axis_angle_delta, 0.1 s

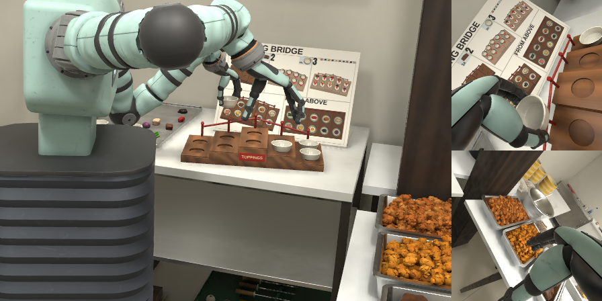R 390 -210 284, 0 0 -100, 100 0 0, 81, tips 13 -10 103, 18 89 104, 3 89 105. L 367 422 143, 0 0 -100, -73 -69 0, 45, tips 13 -10 104, 18 -68 105, 3 -68 105. Base. Camera 188 -1416 641, 9 94 -33, 100 -8 4

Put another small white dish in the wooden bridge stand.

right position: 0.0 0.0 0.0; rotation: 0.55 -0.81 0.21 0.1
left position: 1.9 -3.7 -0.3; rotation: -0.08 -0.12 -0.99 3.0; gripper: 3.1; thumb: 0.1 -1.1 -0.1; index: 0.0 0.7 -0.1; middle: 0.0 0.5 -0.1
base: 0.0 0.0 0.0
